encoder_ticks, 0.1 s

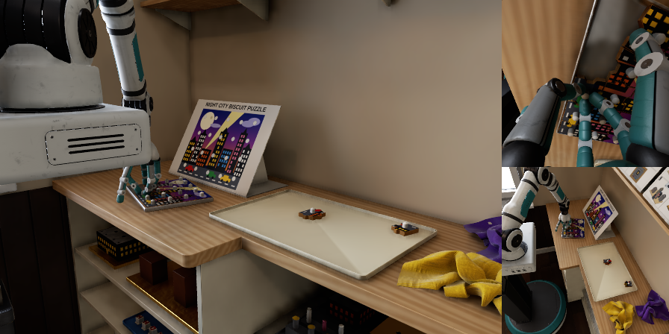R joints -55 53 96 0 31 100, 379 451 28, 0 0 -100, 70 -72 0, 11, tips 0 -13 146, 89 -29 145, 8 11 146, -8 11 146, -90 -29 145. Torso joints 776. Base. Camera -81 -649 371, 60 77 -23, 79 -62 0
1426,2648,3136,2050,2406,3188,11,0,-13,146,89,-29,145,8,11,146,-8,11,146,-90,-29,145,776,0,0,2048

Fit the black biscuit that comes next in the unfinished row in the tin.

1426,2643,3140,2050,2407,3188,19,0,-19,146,93,-30,143,12,16,146,-11,15,146,-94,-30,143,776,0,0,2048
